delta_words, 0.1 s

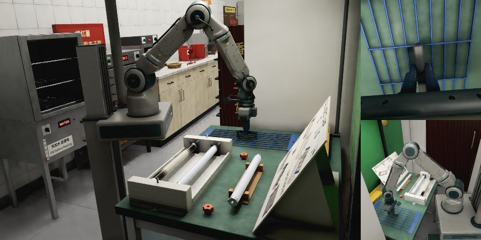R 269 461 1319, 0 100 0, 42 0 91, 14. Base. Camera 485, -2 28 96, 100 7 0

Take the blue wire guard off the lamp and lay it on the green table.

R near 1 tipright 1 close 14 B500500500
